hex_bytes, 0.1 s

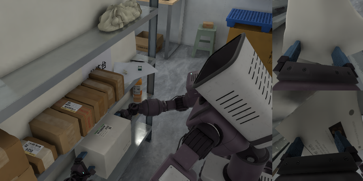R -121 1065 1153, -59 6 -81, 32 93 -17, 94. L -265 1064 857, 32 6 94, 33 93 -17, 94. Camera 1750, 0 57 82, 100 0 0

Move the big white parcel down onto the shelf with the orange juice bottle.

8C07DD81F80080080000073B7D5828800800800000
